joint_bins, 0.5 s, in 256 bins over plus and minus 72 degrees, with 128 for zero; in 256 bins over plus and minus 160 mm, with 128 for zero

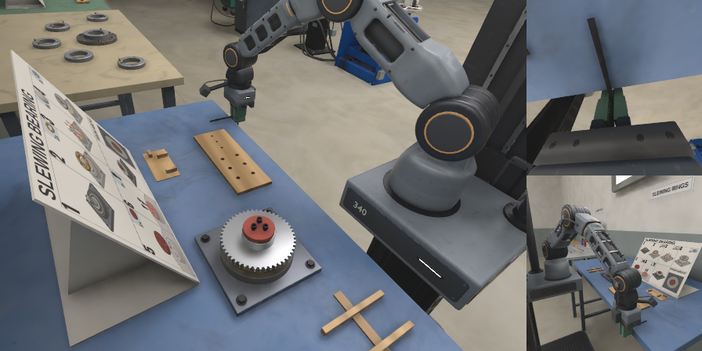R joints 75 52 79 0 48 -72, 204 -526 -3, 0 0 -100, -4 -100 0, 5. Torso joints 505. Base. Camera 652 214 482, -47 -61 -63, -83 55 8

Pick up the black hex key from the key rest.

128 121 131 128 133 128 1 128 128 128 128
